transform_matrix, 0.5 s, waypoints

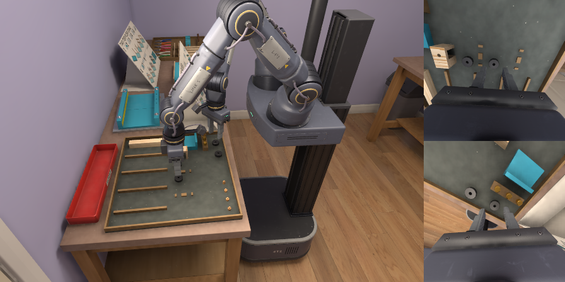R 333 122 70, -1 0 -100, 62 -78 0, 41. L 477 313 71, 0 1 -100, -7 100 1, 36. Base. Camera 408 985 713, -6 -78 -62, -100 7 0
right matrix: 0.782 0.624 -0.005 0.333 0.624 -0.782 0.000 0.122 -0.004 -0.003 -1.000 0.070; gripper: 0.041
left matrix: -0.998 -0.066 0.000 0.477 -0.066 0.998 0.006 0.313 -0.001 0.006 -1.000 0.071; gripper: 0.036
base: 0.000 0.000 0.000

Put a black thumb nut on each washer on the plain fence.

right matrix: 0.776 0.630 0.001 0.332 0.630 -0.776 -0.006 0.120 -0.003 0.005 -1.000 0.024
left matrix: -0.998 -0.065 -0.005 0.479 -0.065 0.998 -0.002 0.311 0.005 -0.001 -1.000 0.025
